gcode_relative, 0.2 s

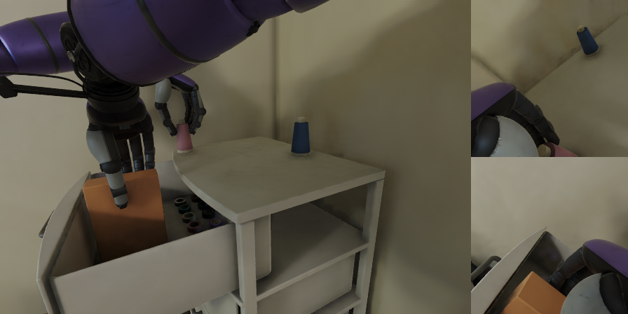R 724 309 1198, 0 0 -100, 61 79 0, 56, tips 27 38 218, 37 121 220, 7 121 219, -22 119 213, -48 119 191. L 1022 342 1305, 0 0 -100, -77 64 0, 38, tips 26 -48 218, 36 -113 220, 7 -113 219, -22 -110 213, -49 -114 191. Camera 394 -183 1418, 86 44 -28, 44 -90 -5

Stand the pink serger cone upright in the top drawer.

T1 G91 G1 X0.0 Y0.0 Z0.0 A0.0 B0.0 C0.0 S41.8
T1 M100 (thumb) -0.1 -0.9 0.0
T2 G91 G1 X-0.2 Y-0.3 Z12.1 A0.0 B0.0 C0.0 S20.6
T2 M100 (thumb) 1.2 -14.5 -4.4
T2 M100 (index) 0.1 6.3 -1.6
T2 M100 (middle) 0.0 4.0 -2.3
